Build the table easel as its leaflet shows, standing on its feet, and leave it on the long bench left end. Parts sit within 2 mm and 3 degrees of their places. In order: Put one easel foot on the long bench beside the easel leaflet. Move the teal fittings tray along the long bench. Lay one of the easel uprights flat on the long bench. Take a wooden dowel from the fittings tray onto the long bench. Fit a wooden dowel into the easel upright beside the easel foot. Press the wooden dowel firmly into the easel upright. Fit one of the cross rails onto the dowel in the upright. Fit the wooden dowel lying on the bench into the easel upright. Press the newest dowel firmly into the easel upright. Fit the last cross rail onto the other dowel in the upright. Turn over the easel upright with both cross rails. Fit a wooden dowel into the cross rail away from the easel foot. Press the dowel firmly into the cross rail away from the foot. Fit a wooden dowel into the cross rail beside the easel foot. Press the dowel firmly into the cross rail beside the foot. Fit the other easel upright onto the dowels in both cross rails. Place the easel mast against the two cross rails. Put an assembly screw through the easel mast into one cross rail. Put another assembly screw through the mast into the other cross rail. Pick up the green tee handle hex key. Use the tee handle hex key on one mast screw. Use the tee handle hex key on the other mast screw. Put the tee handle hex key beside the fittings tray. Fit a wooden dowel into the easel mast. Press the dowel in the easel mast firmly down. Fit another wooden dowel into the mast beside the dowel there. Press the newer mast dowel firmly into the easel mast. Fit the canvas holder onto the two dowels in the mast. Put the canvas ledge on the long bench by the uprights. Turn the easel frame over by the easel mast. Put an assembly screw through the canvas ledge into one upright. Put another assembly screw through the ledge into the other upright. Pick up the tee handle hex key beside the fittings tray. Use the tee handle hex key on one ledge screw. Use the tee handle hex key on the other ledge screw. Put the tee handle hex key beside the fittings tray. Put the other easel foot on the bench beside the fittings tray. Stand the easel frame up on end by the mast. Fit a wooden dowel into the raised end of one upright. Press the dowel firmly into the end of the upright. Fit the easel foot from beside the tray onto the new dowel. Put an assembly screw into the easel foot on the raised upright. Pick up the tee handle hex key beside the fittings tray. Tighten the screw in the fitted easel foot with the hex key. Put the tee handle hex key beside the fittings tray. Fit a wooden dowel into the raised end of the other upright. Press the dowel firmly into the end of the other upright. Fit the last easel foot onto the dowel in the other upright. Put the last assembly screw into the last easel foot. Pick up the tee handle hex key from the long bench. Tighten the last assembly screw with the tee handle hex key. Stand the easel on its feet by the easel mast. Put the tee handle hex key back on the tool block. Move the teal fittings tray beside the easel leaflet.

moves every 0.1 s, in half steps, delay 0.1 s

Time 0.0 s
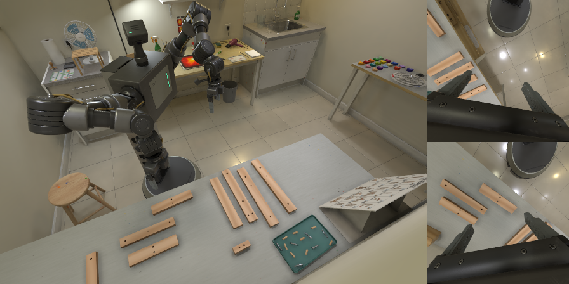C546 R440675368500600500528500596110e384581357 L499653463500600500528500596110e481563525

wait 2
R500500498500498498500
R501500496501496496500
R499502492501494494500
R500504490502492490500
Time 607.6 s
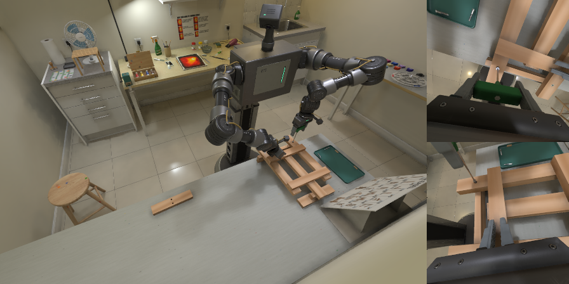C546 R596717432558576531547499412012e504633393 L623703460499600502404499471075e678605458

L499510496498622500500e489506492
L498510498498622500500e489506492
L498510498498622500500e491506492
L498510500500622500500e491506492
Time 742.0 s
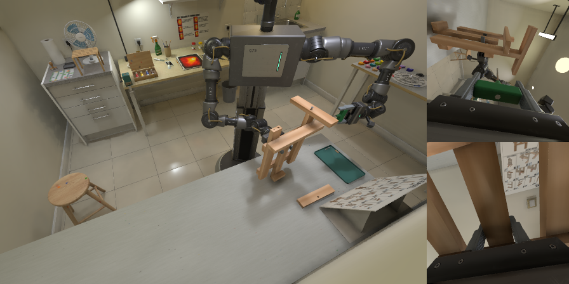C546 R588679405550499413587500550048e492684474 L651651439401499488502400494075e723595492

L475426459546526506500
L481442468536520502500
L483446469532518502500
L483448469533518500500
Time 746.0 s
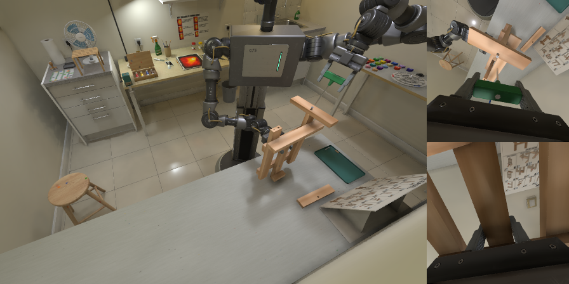C546 R588679405550498413587500550048e492684474 L610599419469594484570511429075e690556447

L479486513527462460500e379386515
L481496513524468468500e392416513
L484508509517474475500e415444507
L489524506511484484500e447472503
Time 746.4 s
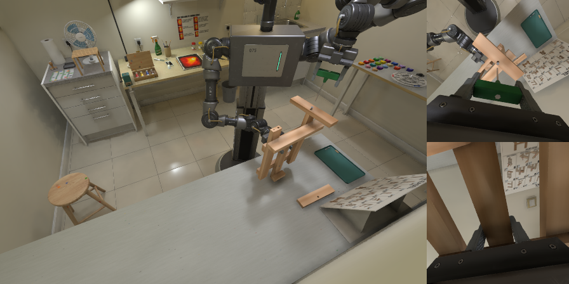C546 R588679405550498413587500550048e492684474 L605598421498600498587501451075e664531450

L495534503505492493500e476488500
L500534500e496498501
L502522500e502498502
L500512500e502498502
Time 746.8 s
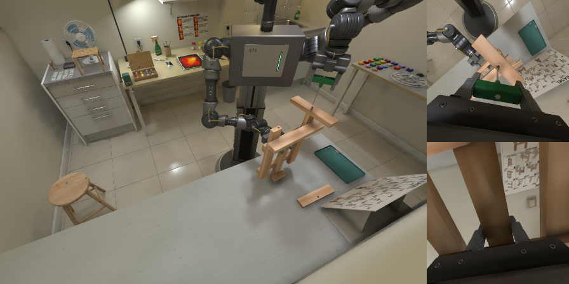C546 R588679405550498413587500550048e492684474 L605604422502600501589499455075e660530450

hold
hold
hold
L505500497
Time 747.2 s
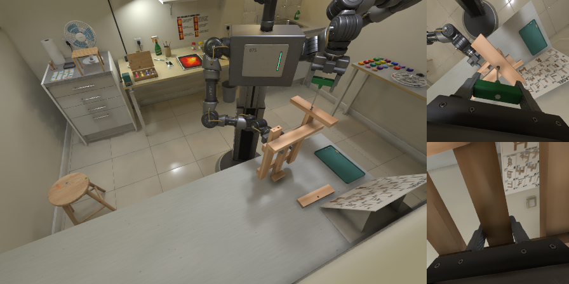C546 R588679405550498413587500550048e492683474 L605604422501600500589499455075e660530450

L505500495e497494508
L503504496500500498500e494490511
L500506498e494490509
L500508500e497496504
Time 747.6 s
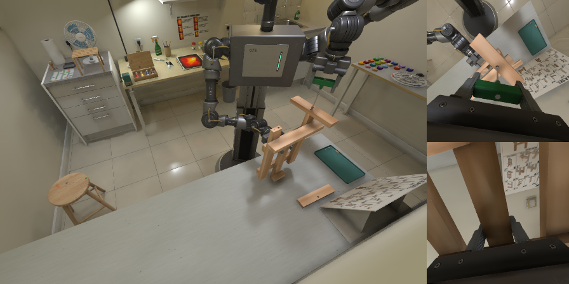C546 R588679405550498413587500550048e492684474 L605605421502600501589498455075e660528451

L500506498500502500500
L500506498500516500500
L500506498500532500500
L500506498500542500500
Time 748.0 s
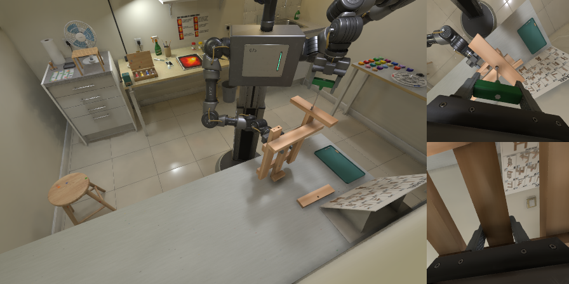C546 R588679405550498413587500550048e492684474 L606605421502600500586498449075e660528452

L500506498500544500500
L500506498500542500500
L500506498502542500500
L501506496502542500500e499496504
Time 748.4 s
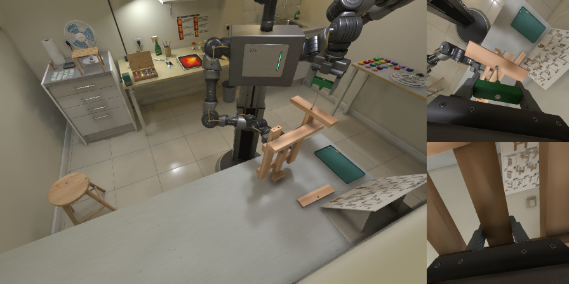C546 R588679405550498413587500550048e492684474 L605605421502600500565499424075e660528452

L503506496500544500500
L502506498500544500500
L502506498500544500500
L501506496500542498500
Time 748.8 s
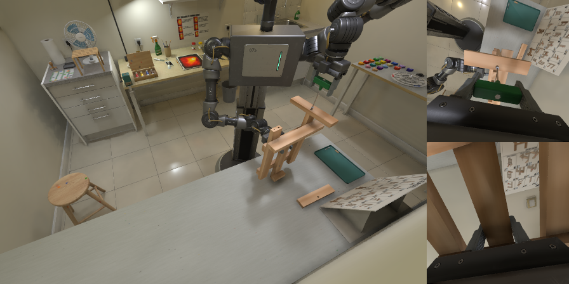C546 R588679405550498413587500550048e492684474 L606605421501600500540499408075e660527453

L501506496500542498500
L500504498500542498500
L500504498500548500500
L500502498500572500500
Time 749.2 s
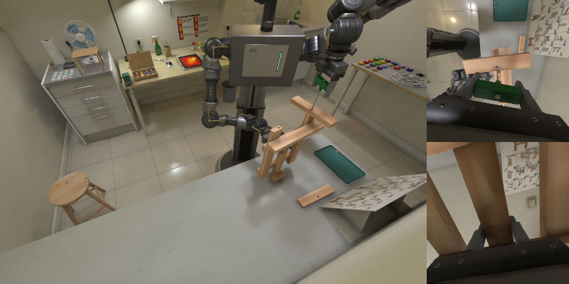C546 R588679405550498413587500550048e492684474 L606606421502600500515499401075e660527453

L500504498500598500500
L499504496500614500500
L499506496500620500500e497494508
L499506496500620500500
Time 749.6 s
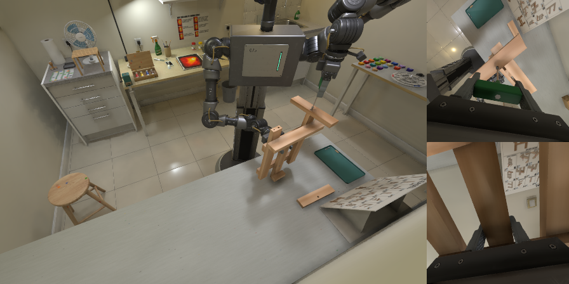C546 R588679405549498413587500549048e493684474 L606606420500600499442500419075e660526454

L498506498500620500500
L500506498500620500500
L498506498500620500500e494490509
L498506498500622500500
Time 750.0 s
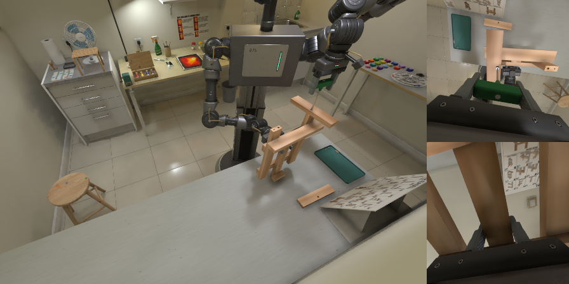C546 R588679405549498413587500549048e493684474 L605606420500600500403499477075e660526455

L498506500500620500500
L498504500500620500500
L498504498500620500500e503508492
L498504498500620500500
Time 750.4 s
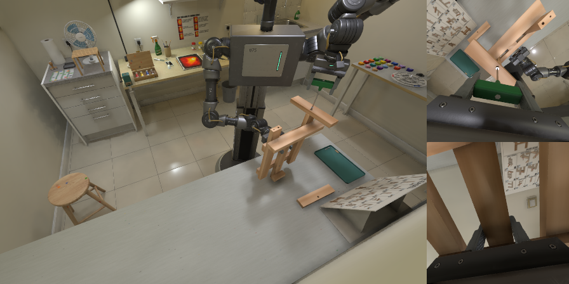C546 R588679405549498413587500549048e493684474 L605606421500600500423499563075e658524456

L498504500500620500500
L498504502500622500500
L500506502502622500500
L500506500502620502500e505508493
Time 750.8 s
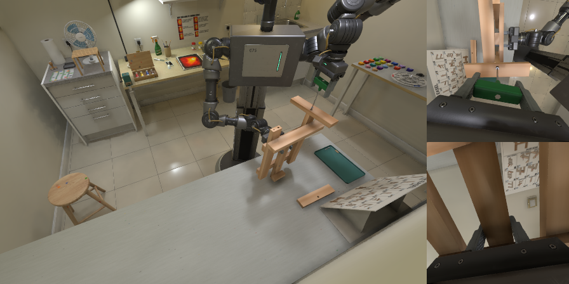C546 R588679405549498413587500549048e493684474 L605606421500600501493499600075e658524456

L502504498502622502500
L502506498502622500500
L500506500500622500500
L500504502500620500500
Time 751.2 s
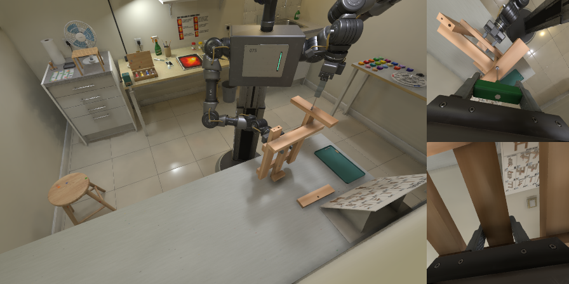C546 R588679405549498413587500549048e493684474 L605607421501600501568499573075e658524456

L500504500502614500500
L500504498502576500500
hold
L500504500500508500500
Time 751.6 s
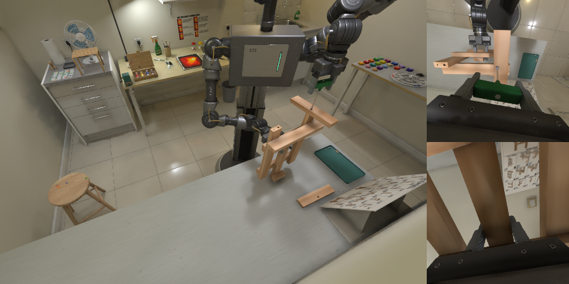C546 R588679405549498413587500549048e493684474 L605607421501600501596499529075e657523457

L500504500
hold
hold
L500498498
L500492500500498500500
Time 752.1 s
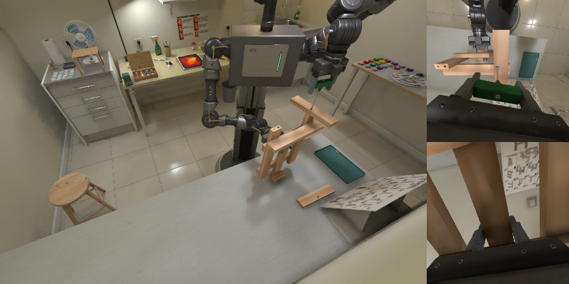C546 R588679405549498413587500549048e493684474 L605607421501600501596499528075e657523457

L500488500
L500488502500492500500
L498492502502454500500
L498498498500412500500e501504494
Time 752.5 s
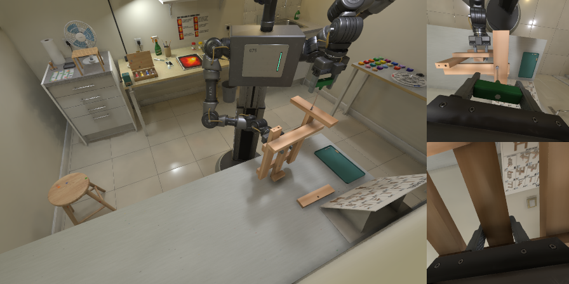C546 R588679405549498413587500550048e492684474 L605605421501600501595499530075e657523458

L499500496500388500500
L499500496500382500500
L498500498500382500500
L500500498498382500500e506508489
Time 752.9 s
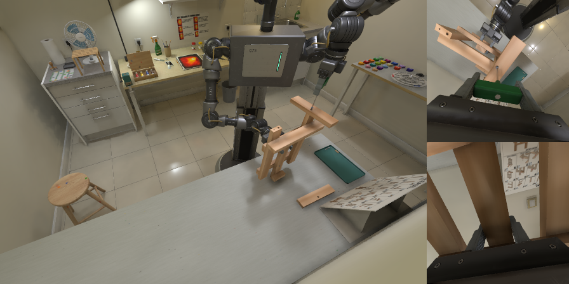C546 R588679405550498413587500550048e492684474 L605605421500600502547499588075e659525455

L500500498498384500500
L500500498500382500500
L500500498500384500500e504510491
L501500496500382500500
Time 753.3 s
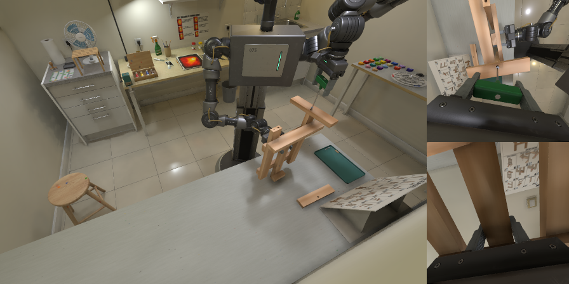C546 R588679405550498413587500550048e492683474 L605605421499600501479499598075e660526454

L500500498498382500500
L500500500498380500500e503506492
L500500500500382500500
L500500500500382500500e497496504
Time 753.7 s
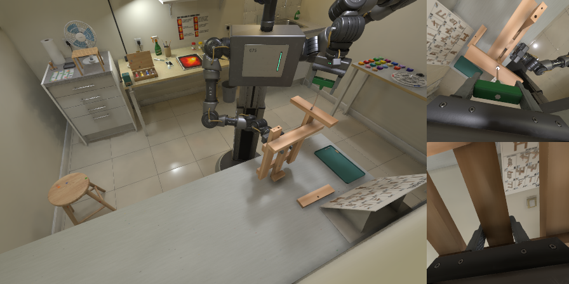C546 R588679405550498413587500550048e492683474 L605605420499600499414500552075e661528452

L502500498500382500500e494492509
L502500500500382500500
L502500500500380500500e500504498
L502502500500382500500
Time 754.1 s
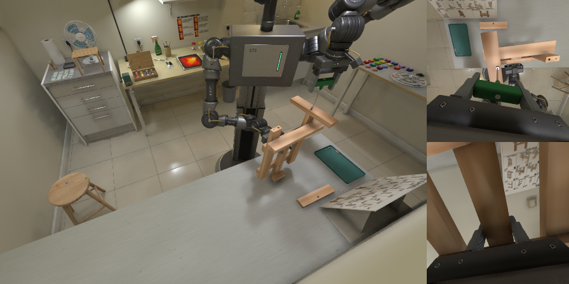C546 R588679405550498413587500550048e492684474 L605605421500600499407499464075e661528452

L502500500500382500500e495492507
L502500500500382498500
L502498502500382498500e495494503
L500500502498384500500
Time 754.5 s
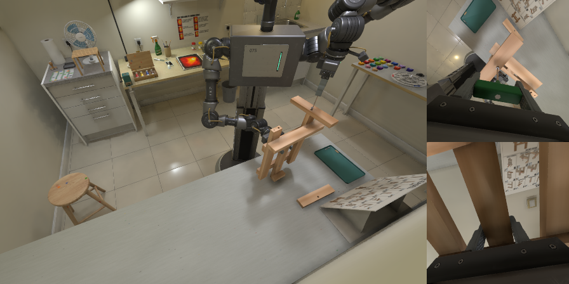C546 R588679405550498413587500550048e492684474 L606605421501600499454500411075e660527453

L500500500498382500500e500500498
L500500500500382500500e495492507
L500498500500382500500
L498498502500388500500e500502500
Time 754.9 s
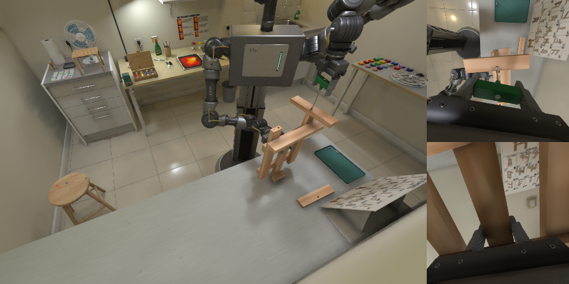C546 R588679405550499413587500550048e492683474 L606605421502600500541499409075e660527453

L500500502500426500500
L500502500500468500500
L500500498
hold
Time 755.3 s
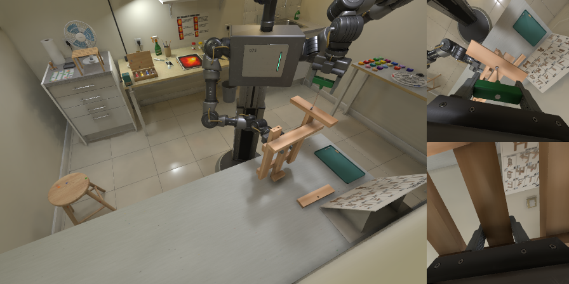C546 R588679405550498413587500550048e492684474 L606605421502600500575499434075e660527453

hold
L500500500
hold
L502500500
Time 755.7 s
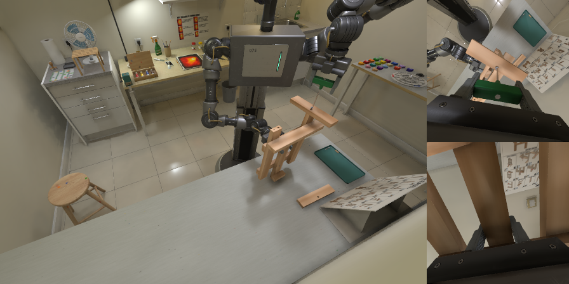C546 R588679405550498413587500550048e492684474 L606605421502600500576499435075e660527453

hold
hold
hold
L496502499
L494504499
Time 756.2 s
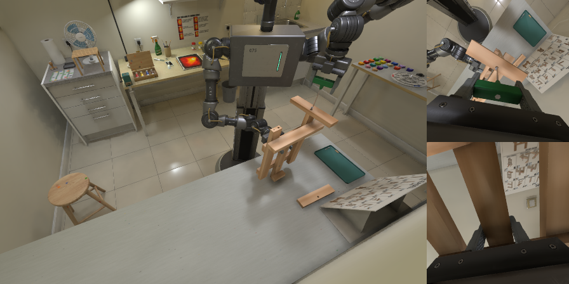C546 R588679405550498413587500550048e492684474 L606605421502600500576499435075e660528453

hold
L498504500
L500506500500500502500
L500508498500506502500
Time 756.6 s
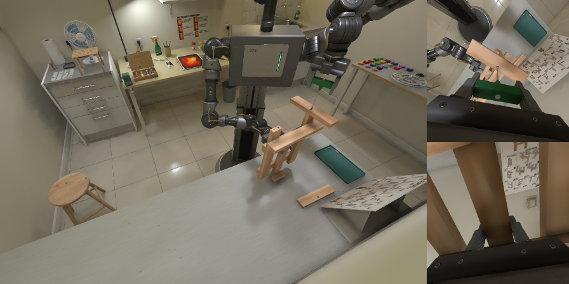C546 R588679405550498413587500550048e492684474 L605606421502600500576499435075e660528452

L500506498500544500500
L498506498500588500500e497494506
L498502498500612500500
L500502498500620500500
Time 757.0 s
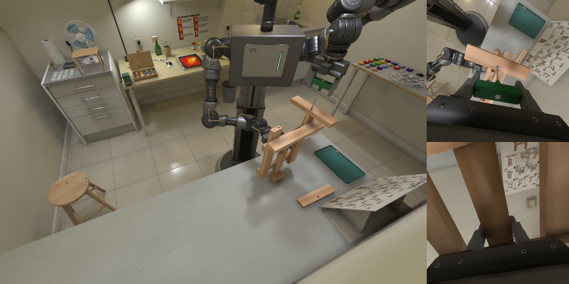C546 R588679405550498413587500550048e492684474 L605606421501600500555499416075e660528452

L500502498500618500500e498492510
L501502496500620500500
L499504496500620500500
L499506496500620500500e497494508
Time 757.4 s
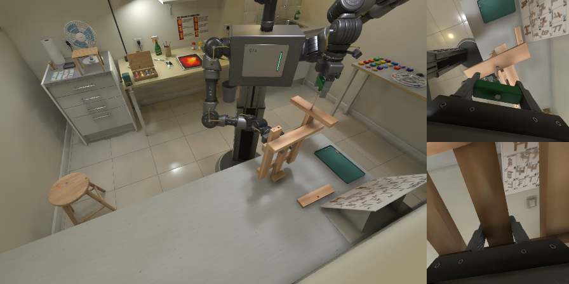C546 R588679405549498413587500549048e492684474 L605607421501600499467499406075e660526454

L499506496500618500500
L496506497500618500500
L496504497500620500500e497494508
L497506495500620502500e502500500
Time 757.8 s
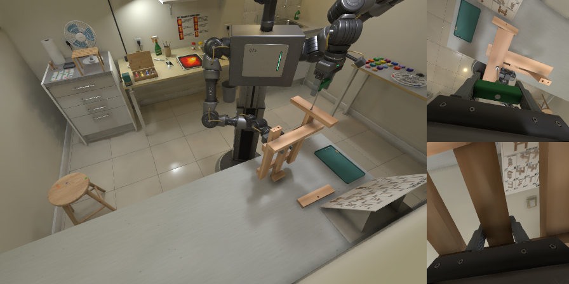C546 R588679405549498413587500549048e492684474 L605607421500600499413500450075e659525455

L497506495500620502500e507508493
L496504497500620502500
L496504497500618502500
L496504499500620502500
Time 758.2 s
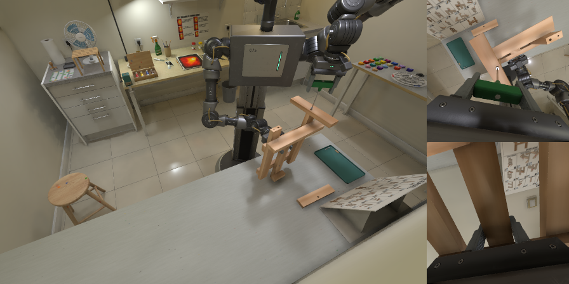C546 R588679405549498413587500549048e492684474 L605607421500600500404500529075e658525455

L496504499500620502500e507506495
L496504499500620502500
L498504498500620502500
L498506500500620502500
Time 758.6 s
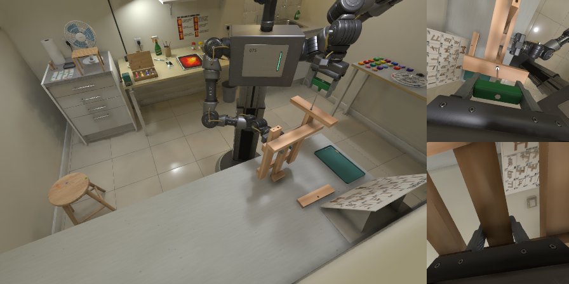C546 R588679405549498413587500549048e492684474 L605607421500600501464499593075e658525455

L498506500502620502500
L496506499502620502500e505506493
L498506500502618502500
L498506498502620502500
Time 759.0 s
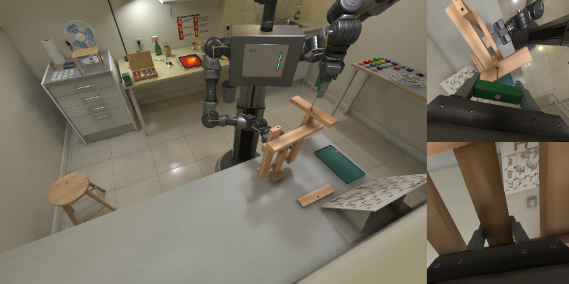C546 R588679405549498413587500549048e492684475 L604607421501600501544498590075e658524455

L500506498502620502500
L498506500502614502500
L498506500500576502500
hold
